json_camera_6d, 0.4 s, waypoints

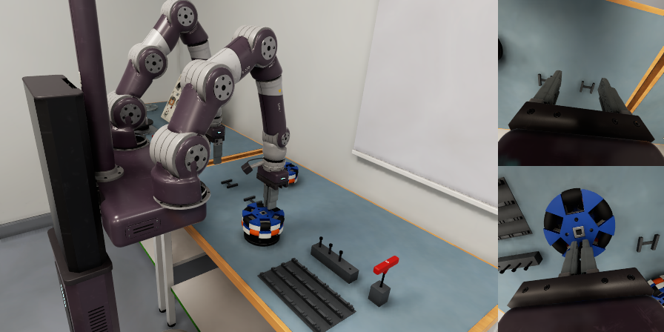R 65 117 1111, -6 92 39, -57 -35 74, 9. L -136 -34 1301, -5 91 40, -57 -36 74, 70. Base. Camera 669, 4 -91 -41
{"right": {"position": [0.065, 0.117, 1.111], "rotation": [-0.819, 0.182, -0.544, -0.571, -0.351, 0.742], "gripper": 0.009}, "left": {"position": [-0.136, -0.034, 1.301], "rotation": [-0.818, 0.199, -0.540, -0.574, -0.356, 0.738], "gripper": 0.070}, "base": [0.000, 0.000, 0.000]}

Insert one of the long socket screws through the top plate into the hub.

{"right": {"position": [0.065, 0.128, 1.116], "rotation": [-0.819, 0.185, -0.543, -0.571, -0.352, 0.742], "gripper": 0.000}, "left": {"position": [-0.136, -0.033, 1.301], "rotation": [-0.818, 0.199, -0.540, -0.574, -0.356, 0.737], "gripper": 0.070}, "base": [0.000, 0.000, 0.000]}
